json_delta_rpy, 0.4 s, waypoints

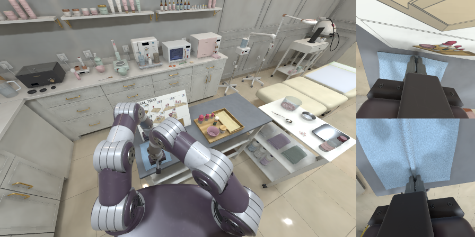R 329 131 16, 7 4 -100, 39 -92 -1, 7. L 495 199 16, 6 3 -100, 39 -92 0, 7. Base. Head 0 48. Camera 20 1 803, 67 0 -74, 0 -100 0

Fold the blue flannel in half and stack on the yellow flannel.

{"right": {"position": {"x": 0.4, "y": 0.5, "z": 14.0}, "rotation": {"roll": -0.3, "pitch": 0.1, "yaw": 0.0}, "grip": 0.05}, "left": {"position": {"x": 0.3, "y": 1.5, "z": 13.1}, "rotation": {"roll": 0.0, "pitch": 0.1, "yaw": 0.0}, "grip": 0.06}, "base": {"forward": 0.0, "left": 0.1, "turn_left": 0.0}}
